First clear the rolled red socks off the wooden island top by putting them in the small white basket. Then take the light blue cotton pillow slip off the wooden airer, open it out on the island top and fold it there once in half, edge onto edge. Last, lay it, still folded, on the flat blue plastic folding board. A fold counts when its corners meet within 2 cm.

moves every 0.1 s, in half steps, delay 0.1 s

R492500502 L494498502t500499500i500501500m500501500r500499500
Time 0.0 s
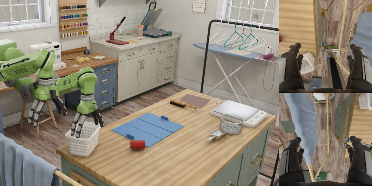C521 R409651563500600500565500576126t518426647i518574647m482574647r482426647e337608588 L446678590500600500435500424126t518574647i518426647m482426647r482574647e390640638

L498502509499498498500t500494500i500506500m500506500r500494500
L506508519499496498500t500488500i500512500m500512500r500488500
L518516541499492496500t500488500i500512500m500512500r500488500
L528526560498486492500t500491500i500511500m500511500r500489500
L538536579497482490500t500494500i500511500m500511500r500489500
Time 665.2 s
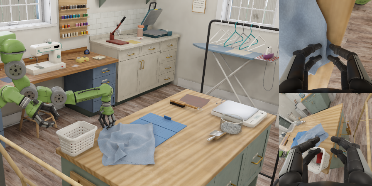C521 R398686625585553499468549419028t519478646i518522647m482522647r482478647e277687614 L457749738504600498415505553016t518515646i518483646m482483646r482513647e384687709

Lt500496500i500504500m500504500r500495500
Lt500496500i500504500m500504500r500495500
Lt500496500i500504500m500504500r500494499
Lt500496500i500504500m500504500r500494499
Lt500496500i500504500m500505500r500495500
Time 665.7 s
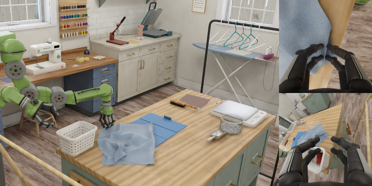C521 R398686625585553499468549419028t519478646i518522647m482522647r482478647e277687614 L457749738504600498415505553004t518509646i518489646m482488647r482506647e384687709

Lt500496500i500505500m500505500r500495500
Lt500495500i500505500m500506500r500494499
Lt500495500i500506500m500507499
Lt500494499i500507499m500508499
Lt500497498i500505498m500505498
Lt500483491i500523487m500523488r500475486
Lt500472482i500539474m500539474r500459471
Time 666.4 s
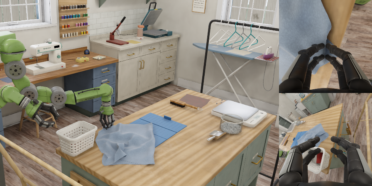C521 R398686625585553499468549419028t519478646i518522647m482522647r482478647e277687614 L457749738504600498415505553000t519506647i518491648m482491648r482505648e384687709

Lt500464475i500548462m500548462r500451458
Lm500547462
Lm500546463
Li500547463r500454460
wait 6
L498492501
L500484500
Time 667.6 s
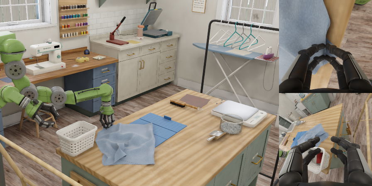C521 R398686625585553499468549419028t519478646i518522647m482522647r482478647e277687614 L457749738504600497415505553000t519505647i518491647m482493646r482503647e384686709

L500480500
L498480499
L498480499
L498478501
L500478500
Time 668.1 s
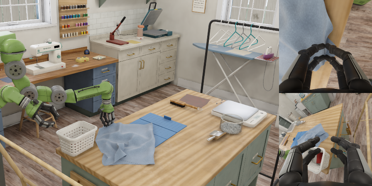C521 R398686625585553499468549419028t519478646i518522647m482522647r482478647e277687614 L458744738504600498415505553000t519505647i518491647m482493646r482503647e384684709

L500482500
L498488501
hold
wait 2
L498496499
hold
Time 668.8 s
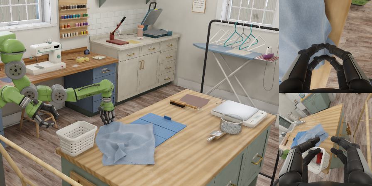C521 R398686625585553499468549419028t519478646i518522647m482522647r482478647e277687614 L458742738504600498415505553000t519505647i518491647m482493646r482503647e384683709

hold
hold
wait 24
L499490498506500505500
L499482496513500509500
L500478494518500511500e523490485
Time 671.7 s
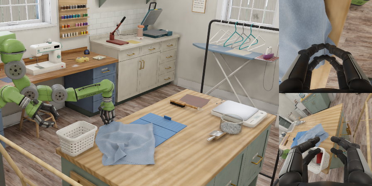C521 R398686625585553499468549419028t519478646i518522647m482522647r482478647e277687614 L458740738501600502415500553000t519505647i518491647m482493646r482503647e386682708

L500482492519500515500e525490484
L500486494520502517500
L501492496518502518500
L499498496517502516500
L499498496519504515500
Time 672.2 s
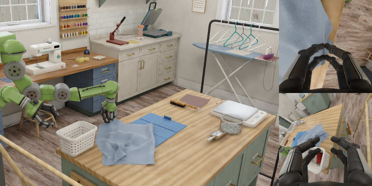C521 R398686625585553499468549419028t519478646i518522647m482522647r482478647e278688614 L459738737487598518417479552000t519505647i518491647m482493647r482503647e392679705

L498498494520504517500
L499496496520502517500
L501498496520502517500
L501498496520504517500
L498498494519504515500
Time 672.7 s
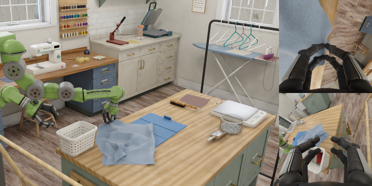C521 R398686625585553499468549419028t519478646i518522647m482522647r482478647e278688614 L459738737473590535424458549000t519505647i518491647m482493647r482503647e400674700

L498498494519502515500
L499498496517502516500
L499498496515502514500
L497498497509502508500e517492493
L496498499
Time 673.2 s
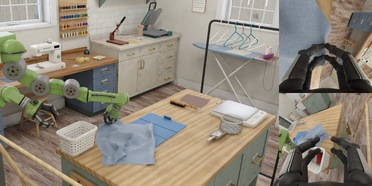C521 R398686625585553499468549419028t519478646i518522647m482522647r482478647e278688614 L459738736463580547430443543000t520504647i518491647m482493647r482503647e407669697

hold
hold
hold
hold
L496496499
hold
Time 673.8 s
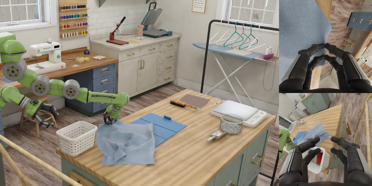C521 R398686625585553499468549419028t519478646i518522647m482522647r482478647e278688614 L459738736463580547430443544000t520504647i518491647m482493647r482503647e407670697

hold
hold
R493500498496502501500
R491502492493504504500
R490504486486504508500
R488504481481506512500
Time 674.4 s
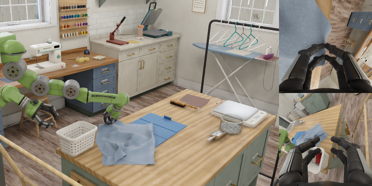C521 R398686624583555495466545418028t519478646i518522647m482522647r482478647e278688614 L459738736464580547430443544000t520504647i518491647m482493647r482503647e407670697

R486508475475508514500
R483508472473510516500
R484508473475510516500
R485506477479508513500
R489504484484506509500
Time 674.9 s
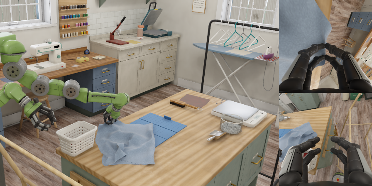C521 R394689617575562477455522413028t519478646i518522647m482522647r482478647e282686615 L459738736464580547430443544000t520504647i518491647m482493647r482503647e407670697

R491502490490504507500
R494502495495502504500
hold
hold
hold
